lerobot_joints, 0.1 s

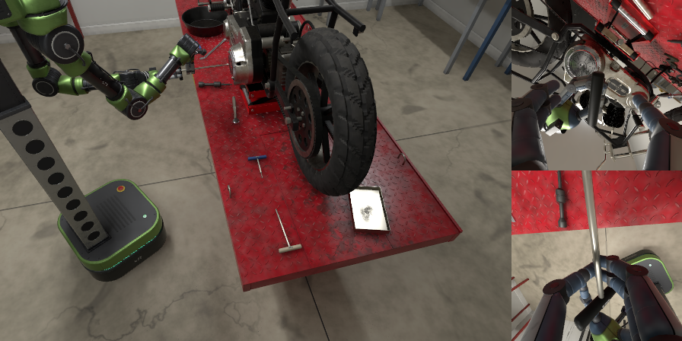R joints -6 20 96 43 -80 132, 631 -61 966, 13 23 -97, -48 -84 -26, 0, tips 0 -4 144, 12 3 145, -12 3 145. L joints -36 -7 100 -63 -46 3, 579 -40 964, 86 -50 4, 46 74 -50, 105, tips 0 62 145, 12 -60 146, -12 -60 147. Torso joints 643. Base. Camera -156 -1314 1906, 46 46 -76, 72 -69 2
{"right_j1.pos": -5.9, "right_j2.pos": 20.2, "right_j3.pos": 96.2, "right_j4.pos": 42.6, "right_j5.pos": -80.1, "right_j6.pos": 132.1, "right_grip.pos": 0, "right_thumb_x.pos": 0.0, "right_thumb_y.pos": -3.7, "right_thumb_z.pos": 143.5, "right_index_x.pos": 11.5, "right_index_y.pos": 3.0, "right_index_z.pos": 144.9, "right_middle_x.pos": -11.5, "right_middle_y.pos": 2.7, "right_middle_z.pos": 145.5, "left_j1.pos": -36.4, "left_j2.pos": -6.7, "left_j3.pos": 100.1, "left_j4.pos": -62.7, "left_j5.pos": -45.7, "left_j6.pos": 3.1, "left_grip.pos": 83, "left_thumb_x.pos": 0.0, "left_thumb_y.pos": 61.9, "left_thumb_z.pos": 145.2, "left_index_x.pos": 11.5, "left_index_y.pos": -60.4, "left_index_z.pos": 146.5, "left_middle_x.pos": -11.5, "left_middle_y.pos": -60.1, "left_middle_z.pos": 146.5, "t1.pos": 643.0, "forward.pos": 0.0, "left.pos": 0.0, "turn_left.pos": 0.0}

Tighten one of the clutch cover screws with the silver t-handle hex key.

{"right_j1.pos": -5.9, "right_j2.pos": 20.2, "right_j3.pos": 96.2, "right_j4.pos": 42.7, "right_j5.pos": -80.1, "right_j6.pos": 132.2, "right_grip.pos": 0, "right_thumb_x.pos": 0.0, "right_thumb_y.pos": 5.1, "right_thumb_z.pos": 139.4, "right_index_x.pos": 11.5, "right_index_y.pos": -3.1, "right_index_z.pos": 142.6, "right_middle_x.pos": -11.5, "right_middle_y.pos": -4.2, "right_middle_z.pos": 142.0, "left_j1.pos": -36.5, "left_j2.pos": -7.3, "left_j3.pos": 100.8, "left_j4.pos": -62.7, "left_j5.pos": -45.8, "left_j6.pos": 3.1, "left_grip.pos": 84, "left_thumb_x.pos": 0.0, "left_thumb_y.pos": 61.6, "left_thumb_z.pos": 144.9, "left_index_x.pos": 11.5, "left_index_y.pos": -61.0, "left_index_z.pos": 146.2, "left_middle_x.pos": -11.5, "left_middle_y.pos": -61.2, "left_middle_z.pos": 146.2, "t1.pos": 643.0, "forward.pos": 0.0, "left.pos": 0.0, "turn_left.pos": 0.0}
